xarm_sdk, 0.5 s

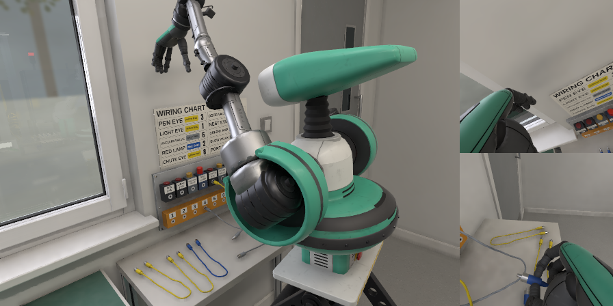R 331 -341 156, 50 -17 -85, -43 -90 -7, 2, tips 18 34 107, 20 57 109, 7 45 62, -10 43 56, -22 42 51. L 515 -20 690, 3 0 -100, -100 0 -3, 96, tips 15 12 123, 21 -106 124, 4 -106 125, -13 -107 122, -28 -104 102. Base. Camera -227 649 666, 60 -75 -27, -79 -61 -5
right.set_servo_cartesian([331.5, -340.9, 156.2, -175.1, -31.7, -28.0])
right.set_gripper_position(20)
right.move_thumb(17.8, 33.8, 106.6)
right.move_index(19.6, 56.7, 108.6)
right.move_middle(6.8, 45.5, 62.4)
right.move_ring(-10.1, 43.5, 55.6)
right.move_little(-21.8, 41.9, 50.6)
left.set_servo_cartesian([514.7, -19.9, 690.1, -178.2, -0.1, -90.2])
left.set_gripper_position(850)
left.move_thumb(15.0, 12.0, 123.1)
left.move_index(21.1, -105.6, 124.2)
left.move_middle(3.9, -106.2, 125.3)
left.move_ring(-12.6, -106.9, 121.5)
left.move_little(-28.2, -104.4, 102.2)
base.move(0.0, 0.0, 0.0)

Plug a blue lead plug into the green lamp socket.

right.set_servo_cartesian([326.0, -375.1, 157.1, -175.2, -32.0, -29.3])
right.set_gripper_position(0)
right.move_thumb(19.4, 41.9, 102.7)
right.move_index(20.0, 49.7, 105.0)
right.move_middle(6.8, 45.5, 62.3)
right.move_ring(-10.3, 43.8, 55.4)
right.move_little(-21.2, 41.2, 51.1)
left.set_servo_cartesian([514.6, -19.7, 690.2, -178.1, -0.1, -90.2])
